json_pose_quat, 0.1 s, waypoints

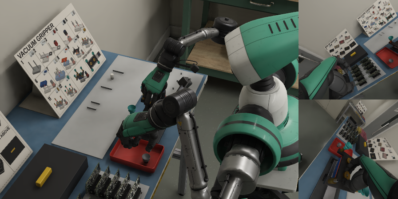R 436 -17 108, 16 -4 -99, 19 98 -1, 20, tips 16 31 124, 23 65 125, 6 66 125, -10 40 64, -21 39 58. L 321 400 350, 0 0 -100, -100 0 0, 34, tips 15 -23 124, 24 -71 125, 7 -71 125, -10 -40 66, -21 -39 60. Base. Camera 28 1088 1169, 27 -70 -66, -93 -37 0
{"right": {"position": [0.436, -0.017, 0.108], "rotation": [0.082, 0.095, 0.992, -0.011], "gripper": 0.020, "thumb": [0.016, 0.031, 0.124], "index": [0.023, 0.065, 0.125], "middle": [0.006, 0.066, 0.125], "ring": [-0.010, 0.040, 0.064], "little": [-0.021, 0.039, 0.058]}, "left": {"position": [0.321, 0.400, 0.350], "rotation": [0.000, 0.707, -0.707, 0.000], "gripper": 0.034, "thumb": [0.015, -0.023, 0.124], "index": [0.024, -0.071, 0.125], "middle": [0.007, -0.071, 0.125], "ring": [-0.010, -0.040, 0.066], "little": [-0.021, -0.039, 0.060]}, "base": [0.000, 0.000, 0.000]}

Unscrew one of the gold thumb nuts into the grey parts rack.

{"right": {"position": [0.438, -0.017, 0.108], "rotation": [0.083, -0.040, 0.996, 0.002], "gripper": 0.005, "thumb": [0.016, 0.045, 0.119], "index": [0.023, 0.060, 0.124], "middle": [0.006, 0.059, 0.122]}, "left": {"position": [0.321, 0.400, 0.349], "gripper": 0.033, "thumb": [0.015, -0.022, 0.124], "index": [0.024, -0.071, 0.126], "ring": [-0.011, -0.040, 0.066]}, "base": [0.000, 0.001, 0.000]}
